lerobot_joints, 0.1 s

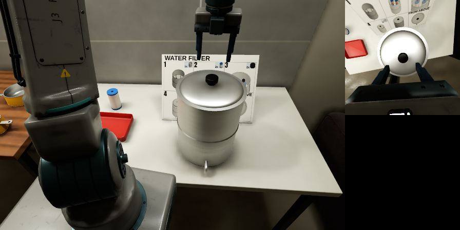R joints -25 18 -60 107 17 65 -42, 454 -185 405, 0 0 -100, 0 -100 0, 72. Torso joints 577. Base. Camera -96 -194 679, 71 18 -68, 21 -98 -4
{"j1.pos": -24.9, "j2.pos": 18.2, "j3.pos": -60.4, "j4.pos": 106.6, "j5.pos": 17.5, "j6.pos": 65.3, "j7.pos": -41.5, "grip.pos": 65, "t1.pos": 577.1, "forward.pos": 0.0, "left.pos": 0.0, "turn_left.pos": 0.0}

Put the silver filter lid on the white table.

{"j1.pos": -23.7, "j2.pos": 19.7, "j3.pos": -59.0, "j4.pos": 108.2, "j5.pos": 19.2, "j6.pos": 62.8, "j7.pos": -42.7, "grip.pos": 65, "t1.pos": 577.2, "forward.pos": 0.1, "left.pos": 0.0, "turn_left.pos": 0.0}
